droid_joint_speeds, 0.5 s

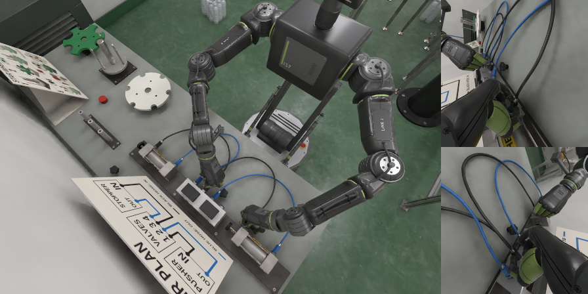R joints 83 12 -79 62 81 -60 -54, 639 3 57, 45 -19 -88, 0 98 -21, 3, tips 17 34 106, 19 58 108, 6 45 62, -11 44 55, -22 42 50. L joints 84 39 -89 62 115 -51 -102, 666 218 36, 60 4 -80, 15 98 16, 1, tips 21 -36 105, 18 -59 109, 7 -45 63, -10 -43 56, -22 -42 51. Torso joints 337. Base. Camera 748 201 885, -28 -28 -92, -66 75 -3

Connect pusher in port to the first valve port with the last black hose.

[0.00, -0.01, 0.00, -0.02, 0.01, 0.00, -0.01, 1.00, 0.002, -0.001, 0.000, 0.000, 0.000, 0.000, 0.000, 0.000, 0.000, 0.000, 0.000, 0.003, 0.000, -0.001, 0.002, -0.02, -0.09, 0.04, -0.18, 0.03, -0.06, -0.09, 1.00, 0.002, -0.005, -0.005, 0.001, 0.006, -0.005, 0.000, 0.000, 0.000, 0.000, 0.000, 0.000, 0.000, 0.000, 0.000, 0.000, -0.001, 0.000, 0.002]
